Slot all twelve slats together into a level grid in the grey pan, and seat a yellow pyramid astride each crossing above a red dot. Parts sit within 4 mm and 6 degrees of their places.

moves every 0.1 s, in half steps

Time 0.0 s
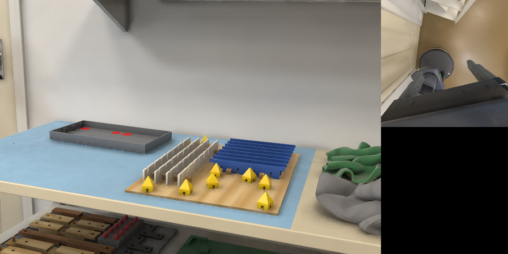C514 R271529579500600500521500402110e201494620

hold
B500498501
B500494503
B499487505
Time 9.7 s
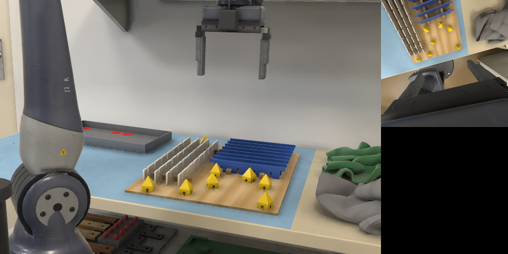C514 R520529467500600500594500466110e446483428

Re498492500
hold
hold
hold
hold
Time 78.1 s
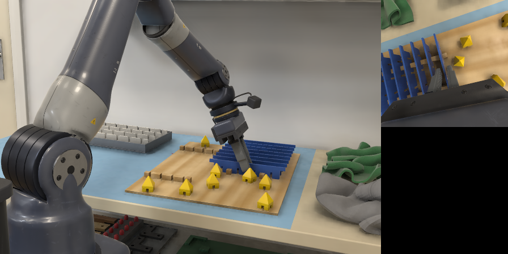C514 R537589507539591486466500406016e473483464

hold
R500498500500498500484
hold
hold
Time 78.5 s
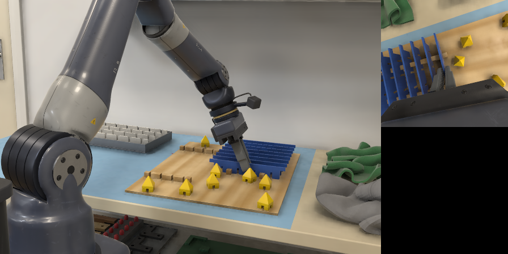C514 R537589507539591486467500406004e473482464

hold
hold
hold
R500490498
R500478498
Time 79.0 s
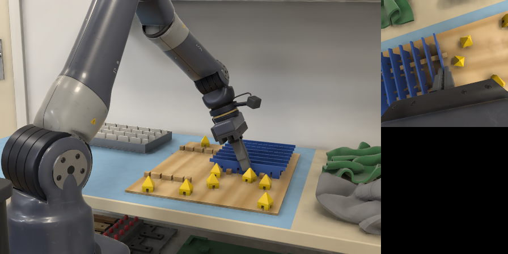C514 R537588507539591486467500406003e472482464

R500470498
R500468498
R500468498
R498468500
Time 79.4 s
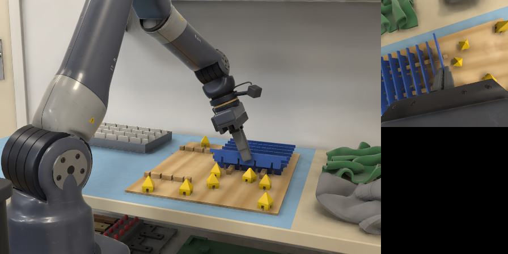C514 R537582507540591486467500406003e470480461

R493472507500496500500
R485482515500490500500
R476490526500482500500
R469496535500476500500
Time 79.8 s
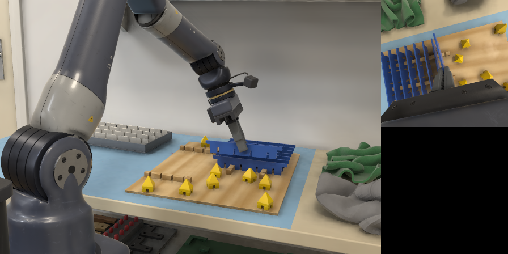C514 R534578509540591488472500404003e467479460

R463498540500474500500
R463498540500474500500
R462498542502472500500
R462500542502472500500
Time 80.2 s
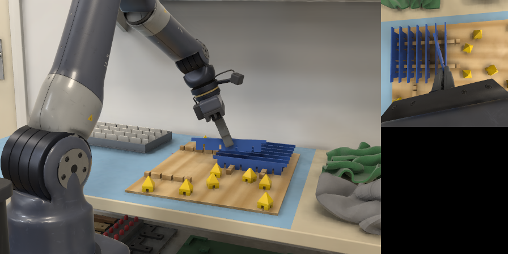C514 R525577519542591498495500400003e464478461

R464498541500474500500
R464498541500474500500
R464498541500472500500
R462498542500472502500
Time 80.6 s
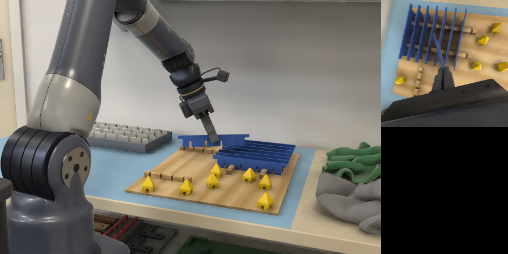C514 R517577529542590506516499401003e460478462

R462498542500474502500
R462498542500474500500
R460498542502472500500
R459498540502472500500
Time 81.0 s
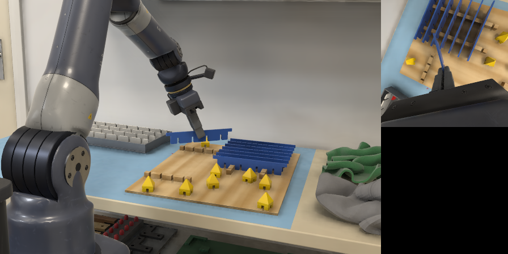C514 R508577538540591515536500407003e458478464

R461498540500472500500
R462498542500472502500
R462498542500474502500
R462498542500474500500
